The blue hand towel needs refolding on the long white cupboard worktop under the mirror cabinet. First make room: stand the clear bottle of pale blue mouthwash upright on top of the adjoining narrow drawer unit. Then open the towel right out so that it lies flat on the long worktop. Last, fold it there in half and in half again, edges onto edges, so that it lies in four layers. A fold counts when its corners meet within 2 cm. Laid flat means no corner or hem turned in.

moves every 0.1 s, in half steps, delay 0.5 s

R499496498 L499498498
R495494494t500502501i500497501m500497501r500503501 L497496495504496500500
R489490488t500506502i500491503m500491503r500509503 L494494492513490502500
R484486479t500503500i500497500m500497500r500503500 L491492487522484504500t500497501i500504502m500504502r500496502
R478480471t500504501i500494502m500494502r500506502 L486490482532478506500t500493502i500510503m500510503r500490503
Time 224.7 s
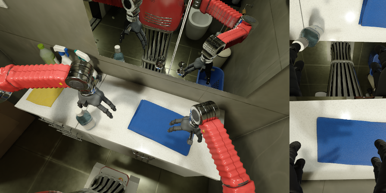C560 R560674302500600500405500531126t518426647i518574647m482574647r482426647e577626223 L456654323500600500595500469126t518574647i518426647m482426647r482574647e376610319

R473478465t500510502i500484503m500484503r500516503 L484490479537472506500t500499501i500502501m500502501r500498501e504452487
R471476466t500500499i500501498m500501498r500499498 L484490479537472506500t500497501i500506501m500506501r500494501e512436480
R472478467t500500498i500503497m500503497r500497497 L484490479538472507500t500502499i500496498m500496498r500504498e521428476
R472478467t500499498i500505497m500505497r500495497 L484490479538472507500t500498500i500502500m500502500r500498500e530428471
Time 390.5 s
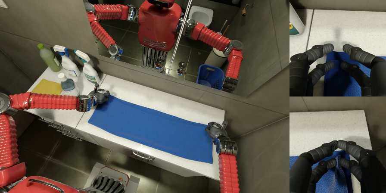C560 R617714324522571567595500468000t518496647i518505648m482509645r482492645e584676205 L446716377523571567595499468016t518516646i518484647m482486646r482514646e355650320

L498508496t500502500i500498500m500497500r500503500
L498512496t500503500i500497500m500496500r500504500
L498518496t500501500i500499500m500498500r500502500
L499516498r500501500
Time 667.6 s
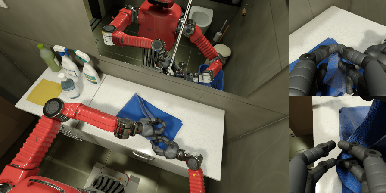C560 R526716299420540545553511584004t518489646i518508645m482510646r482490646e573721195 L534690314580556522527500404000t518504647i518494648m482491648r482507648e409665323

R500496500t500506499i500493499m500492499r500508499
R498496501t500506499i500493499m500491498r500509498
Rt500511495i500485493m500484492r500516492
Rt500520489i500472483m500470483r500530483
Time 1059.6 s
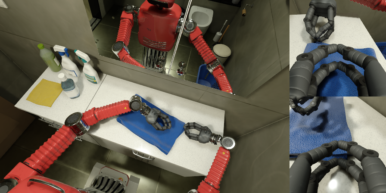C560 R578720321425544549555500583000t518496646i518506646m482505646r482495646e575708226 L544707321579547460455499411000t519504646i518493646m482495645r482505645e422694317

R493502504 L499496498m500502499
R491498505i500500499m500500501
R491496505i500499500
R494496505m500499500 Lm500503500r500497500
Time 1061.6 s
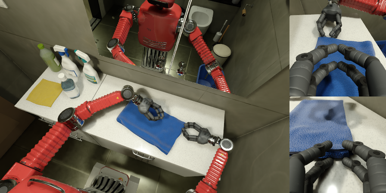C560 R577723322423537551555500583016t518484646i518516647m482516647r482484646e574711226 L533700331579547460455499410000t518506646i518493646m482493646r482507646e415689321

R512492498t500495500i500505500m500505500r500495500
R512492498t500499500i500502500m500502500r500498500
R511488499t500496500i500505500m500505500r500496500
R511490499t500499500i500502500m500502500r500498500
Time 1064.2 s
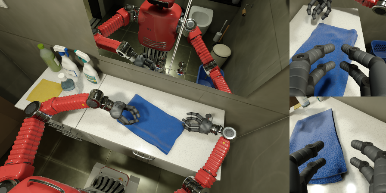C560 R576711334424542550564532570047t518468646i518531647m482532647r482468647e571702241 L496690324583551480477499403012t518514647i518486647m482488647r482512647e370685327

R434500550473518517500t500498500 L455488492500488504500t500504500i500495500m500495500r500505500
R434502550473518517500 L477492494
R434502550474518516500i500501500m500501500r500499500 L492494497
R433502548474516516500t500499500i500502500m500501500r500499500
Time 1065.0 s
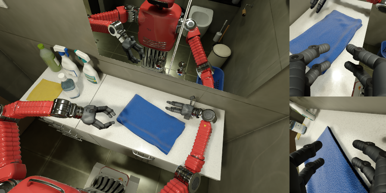C560 R554708354425545549564569534053t518465646i518535647m482535647r482465647e563701254 L467684320582557502503500400028t518522647i518478647m482479647r482521647e341675319

R436500547474516516500t500499500i500502500
R446500539478514514500m500501500r500499500
R460498527484510508500
R477498516491506505500
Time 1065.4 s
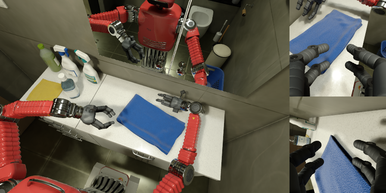C560 R538709367426546549557582509057t518463646i518536647m482536647r482464647e557701262 L467684320582557502503500400030t518523647i518477647m482478647r482523647e341675319

R489496506
R497498499498502501500
R499496498
hold
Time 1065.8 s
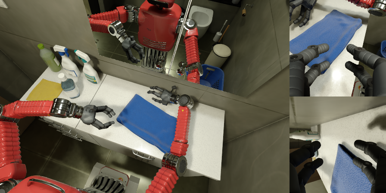C560 R525710377426547548547587487059t518463646i518537647m482537647r482463647e548698270 L467684320582557502503500400030t518523647i518477647m482478647r482523647e341675319

hold
R511496490505496497500
R523496479511494494500t500501500i500499500m500499500r500501500
R542494464518490491500
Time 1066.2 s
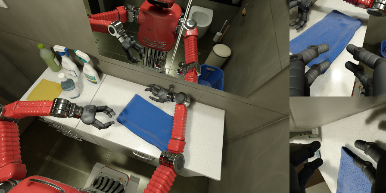C560 R521710379426547548544588481060t518462646i518538647m482537647r482463646e546697272 L467684320582557502503500400030t518523647i518477647m482478647r482523647e341675319

R556494455524486485500 L502498499
R567492447527484483500t500504499i500494499m500494499r500506499 L506502508500494500500
R570494443529482483500t500501500i500498500m500499500r500501500 L515506519499488503500
R572492443529482483500t500503500i500495500m500495500r500505500 L528512537497478504500
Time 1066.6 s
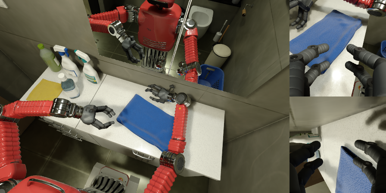C560 R523710378426547548545588484060t518462646i518538647m482537647r482463646e546697272 L467684320582557502503500400030t518523647i518477647m482478647r482523647e341675319

R568494444529482483500t500500501i500501500m500501500r500499500 L538518552497470504500
R571492445529482483500m500501500r500499500 L543522561498464505500e551490521
R570492443529480483500i500501500m500501500r500499500 L546524566497462506500e560486521
R572492443529480483500 L549524569497460506500
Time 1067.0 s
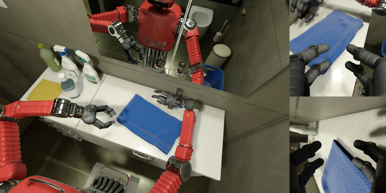C560 R533709370427547549554584500057t518464646i518536647m482536646r482464646e554700264 L468684321582557503504500400030t518523647i518477647m482478647r482523647e341675319

R570492443529482483500t500501500i500499500m500499500r500501500 L548524567497462506500t500501500m500499500r500501500
R572494443529482483500t500504499i500495499m500495499r500505499 L548526567498460505500
R568496444529482483500t500502500i500499500m500499500r500501500 L549526569499460507500
R560500446529482483500t500503500i500497500m500497500r500503500 L549524569497460508500
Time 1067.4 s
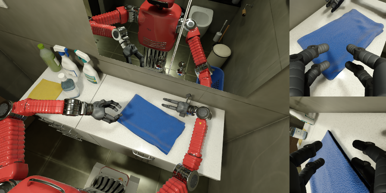C560 R550708357426545550563572529053t518465647i518535647m482534646r482466646e562702255 L476689334577561520527498404030t518523647i518477647m482478647r482523647e350674323

R551510446529484483500t500500501i500500501m500500501r500500501 L547524568497462506500
R542518447530484484500 L548524567498462505500
R535524450529484487500t500501500i500499500m500499500r500501500 L547526564498464505500
R531528450529484487500m500499500r500501500 L539530554498468505500
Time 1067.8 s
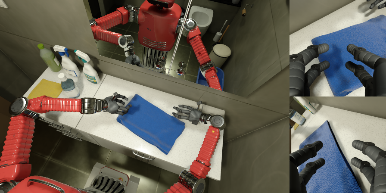C560 R565707345425544550566554551049t518467646i518532646m482532646r482468646e568700248 L486695349565565539553497415031t518523647i518477647m482477647r482523647e365672327

R531530450531484486500i500498500m500498500r500502500 L527538540499476503500
R529528451531484486500t500504499i500495499m500495499r500505499 L516544521501486502500
R526524455527486486500t500501500i500499500m500499500r500501500 L504544507
R519518463521490489500 L501538502500498500500
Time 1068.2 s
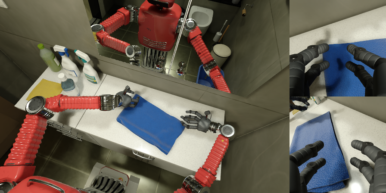C560 R576710334425542551565533569048t518468647i518532647m482532647r482468647e572701241 L496701364549569553574498433031t518524647i518477647m482477647r482524647e384672328

R514512475514492493500 L501526497
R507504487 L499514498
R502500495502498499500
hold
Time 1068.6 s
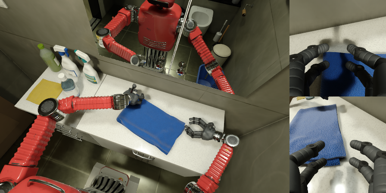C560 R582717324423538551559510580042t518471646i518529646m482529646r482471646e573705234 L501710372539571559583500444031t518524647i518477647m482477647r482524647e396674327

hold
hold
hold
L499502498
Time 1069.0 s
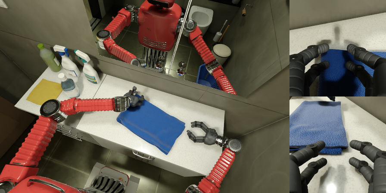C560 R585719320423537551555500583043t518470647i518529647m482529647r482471646e574706231 L501715372539571559583500445031t518524647i518477647m482477647r482524647e397678327

L501506497501500502500
L499514498502500504500
L499518498
R499496498 L499516498503500501500
L501508497503500501500t500499500i500501500m500501500r500499500
L503502496
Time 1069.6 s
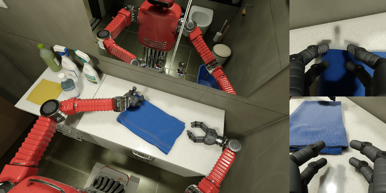C560 R585720320422537551555500584043t518470647i518529647m482529647r482471646e574706231 L501716372539571559583500445031t518524647i518477647m482477647r482524647e397678327

L503498496501500502500t500498500i500503500m500503500r500497500
L503498496502500504500i500504499m500504499r500496499
L503496496t500493498i500510497m500511497r500490497
L503498496501500502500t500497500i500502500m500503500r500497500
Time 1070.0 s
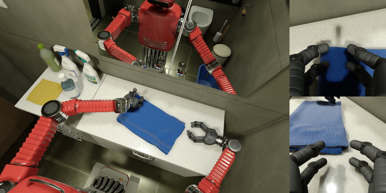C560 R585720320422538551555500584043t518470647i518529647m482529647r482471646e574706231 L501720372538571560583502445031t518524647i518477647m482477647r482524647e397680327

L503496496501500502500t500497499i500505499m500505499r500495499
L504496495t500491497i500514495m500514495r500486495
L504496495501500502500t500499501i500501501m500502501r500499501
L504498495504500503500t500501501i500499501m500499501r500501501
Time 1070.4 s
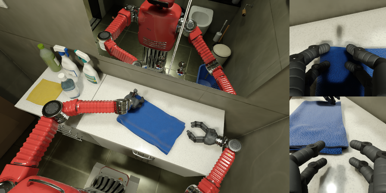C560 R585720320422537551555500584043t518470647i518529647m482529647r482471646e574706231 L502720372537571560583503445027t518522647i518479647m482479647r482521647e398680327

Lt500497499i500504499m500504499r500496499
L502496495t500499501i500498501m500497501r500503501
Lt500498500i500502500m500503500r500498500
Lt500503502i500495502m500495502r500505502
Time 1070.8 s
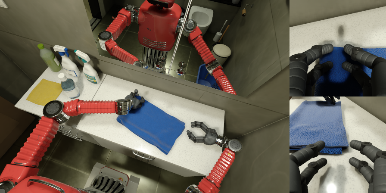C560 R585720320422537551555500584043t518470647i518529647m482529647r482471646e574706231 L502720371536571561583505445013t518516645i518487645m482486645r482513645e400679326

Lt500501500m500497501
Lt500501501
Lr500503501
Lr500503501
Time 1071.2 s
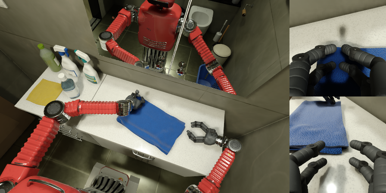C560 R585720320422537551555500584043t518470647i518529647m482529647r482471646e574706231 L503720371535570562583507445006t518513645i518491644m482490645r482510644e401679326

L499492498
L499484498t500501499i500498500m500498500r500504501
L498480501
L495482503499500498500t500501500m500498500r500501500
L489488506495500496500t500503500i500496500m500496500r500502499
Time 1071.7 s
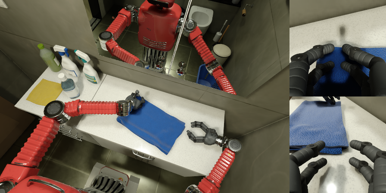C560 R585720320422537551555500584043t518470647i518529647m482529647r482471646e574706231 L503720371535570562583507445013t518515647i518486646m482486646r482514646e401679326

L488492506495500494500i500497500m500497500
L488496506496500493500t500505500i500495500m500495500r500504500
L488498506497500495500t500502500i500498500m500498500r500502500
L488500506497500495500t500504500i500496500m500495500r500504500
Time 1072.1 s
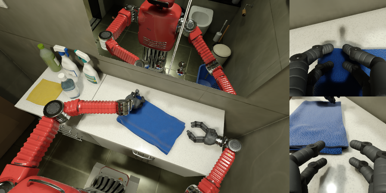C560 R585720320422537551555500584043t518470647i518529647m482529647r482471646e574706231 L503718371535570562583506445015t518515646i518485646m482485646r482517647e401678326

L487498505496500493500t500502500i500498500m500498500r500502500
L487498505496500493500t500505500i500495500m500495500r500505500
L486496507495500494500t500502500i500498500m500498500r500502500
L488498506495500494500t500505500i500495500m500495500r500505500
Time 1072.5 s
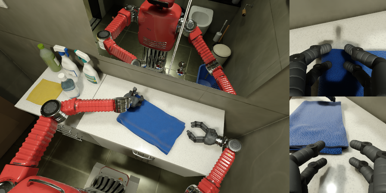C560 R585720320422537551555500584043t518470647i518529647m482529647r482471646e574706231 L501717373538571560583501445023t518520646i518481646m482481646r482519646e397678327

L488498506496500493500t500502500i500498500m500498500r500502500
L489502506496500493500t500505500i500495500m500495500r500505500
L491506505496500493500t500505500i500494500m500494500r500506500
L493512504494500492500
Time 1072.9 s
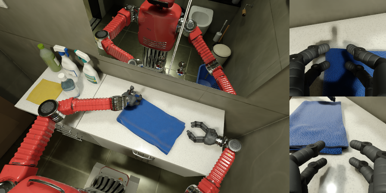C560 R585720320422537551555500584043t518470647i518529647m482529647r482471646e574706231 L498717374542570558583496445031t518524646i518477646m482477646r482523646e393680327

L496516500493500490500
L497516499495500491500t500501500
L499514498496500493500t500499500i500501500m500501500r500499500
L501504497497500495500t500496499i500505499m500505499r500495499
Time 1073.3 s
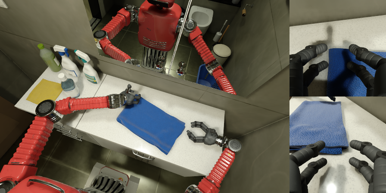C560 R585720320422537551555500584043t518470647i518529647m482529647r482471646e574706231 L496718376545570555583490445039t518528646i518473646m482473646r482527646e389681328

Lt500499500i500501500m500501500r500499500e498498501
L503498496499500498500t500499500i500502500m500502500r500498500
L503498496498500496500t500494499i500509498m500509498r500490498
Lt500499500i500501500m500501500r500500501
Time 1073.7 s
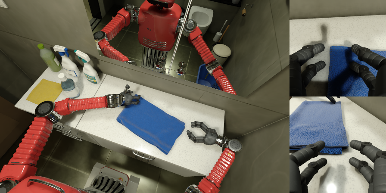C560 R585720320422537551555500584043t518470647i518529647m482529647r482471646e574706231 L495722376549570552582483446047t518531646i518469646m482469646r482531646e386685328

L503496496498500496500t500497501i500502501m500502501r500498501
Lt500497500i500504500m500504500r500495500
L503498496498500496500t500490497i500514496m500514496r500485496
L503498496t500499500i500501500m500501500r500498500
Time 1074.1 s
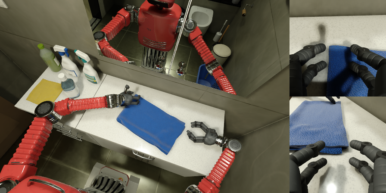C560 R585720320422537551555500584043t518470647i518529647m482529647r482471646e574706231 L496722376551569551582480446042t518529646i518471646m482471646r482529646e386685328

L503498496499500498500t500499500i500501500m500501500r500498500
L503496496t500494499i500508498m500508498r500490497
L504496495t500499501i500501501m500501501r500499501
L504496495502500504500t500501501m500500501r500500501
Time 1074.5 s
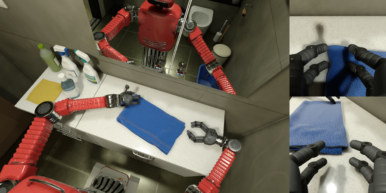C560 R585720320422537551555500584043t518470647i518529647m482529647r482471646e574706231 L496722375552569550581477446034t518525646i518475646m482475646r482525646e386686328

L503496496503500505500t500496499i500506499m500508498r500491498
L504496495504500507500t500499501i500500501m500501501r500500501
L504494495505500506500t500497499i500504499m500504499r500496499
L503494496505500506500t500491497i500513495m500514495r500486495
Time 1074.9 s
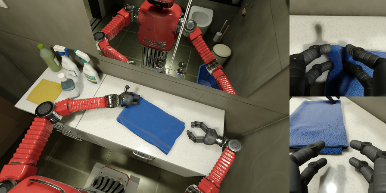C560 R585720320422537551555500584043t518470647i518529647m482529647r482471646e574706231 L497722375553568550581476447023t518520645i518482645m482481645r482518645e386686328

L503494496t500499501i500499501m500500501r500500501
L503496496502500504500t500498500i500503500m500505499r500495499
Lt500493497i500510496m500515494r500484494
Lt500502501i500495502m500498501r500503501
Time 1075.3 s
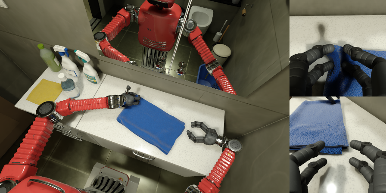C560 R585720320422537551555500584043t518470647i518529647m482529647r482471646e574706231 L498722374551569551582480446016t518517646i518486645m482484646r482515646e388685328

Lm500496502
Lm500495502r500506502
Lm500497501
hold
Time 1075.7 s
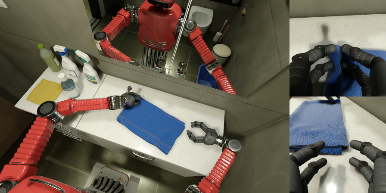C560 R585720320422537551555500584043t518470647i518529647m482529647r482471646e574706231 L499721374549570553582483446009t518514646i518489645m482486646r482514646e389684328

hold
Lm500501499
hold
Lt500499500i500501500m500503499r500499500
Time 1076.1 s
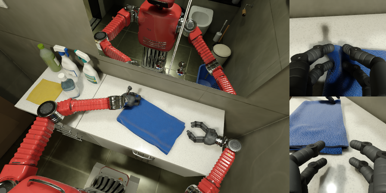C560 R585720320422537551555500584043t518470647i518529647m482529647r482471646e574706231 L499721374549570553582484446013t518515646i518486646m482484647r482516647e389684328

L501496497501500502500m500502500r500498500
L503496496504500503500t500498500i500502500m500503500r500496500
L503496496505500504500t500497499i500504499m500504499r500495498
L503496496503500505500t500491497i500513495m500513495r500486495
L504496495503500505500t500498500i500502500m500503500r500497500
L504496495505500504500t500498501i500502501m500503500
L504494495505500504500t500499502i500500503m500498501r500502501
L504494495503500505500t500497501r500501500
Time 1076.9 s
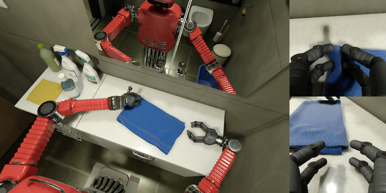C560 R585720320422537551555500584043t518470647i518529647m482529647r482471646e574706231 L499721374548570554583486445012t518514646i518486647m482485647r482515647e390684328

L503496496503500505500t500496500i500504500
L503496496t500495500i500506500
Lt500495500i500506500
Lt500494499i500507499
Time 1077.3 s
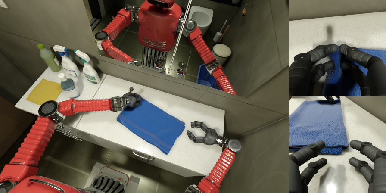C560 R585720320422537551555500584043t518470647i518529647m482529647r482471646e574706231 L500721373545570555583490445003t518510646i518491646m482486647r482513647e392683328

Lt500494497i500509495m500508497r500493497
L499498498t500486493i500521489m500520492r500481492
Lt500478487i500532479m500531484r500470484
Lt500473483i500538473m500535479r500465479
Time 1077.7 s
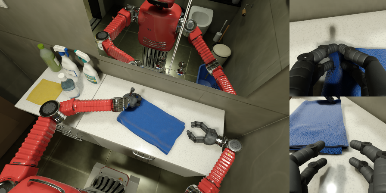C560 R585720320422538551555500584043t518470647i518529647m482529647r482471646e574706231 L500721373543571556583493445000t519506647i518493648m482485647r482514647e394682327

Li500538473r500466479
hold
hold
hold
